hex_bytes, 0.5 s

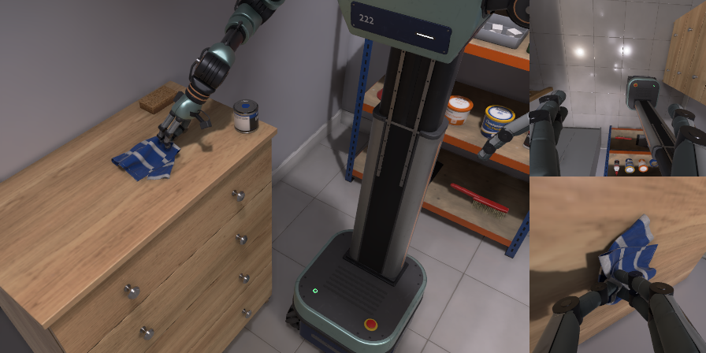R -274 801 998, -58 79 -19, -43 -50 -76, 0, tips 0 -9 145, 12 4 147, -12 4 146. L 396 477 513, 0 100 0, -80 0 60, 126, tips 0 75 145, 12 -74 147, -12 -74 147. Camera 854, -1 68 73, 100 1 0

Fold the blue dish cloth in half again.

8497917CD7FC839811FFF800800800800800800800800800800800800800800800000800800800800800800800800800
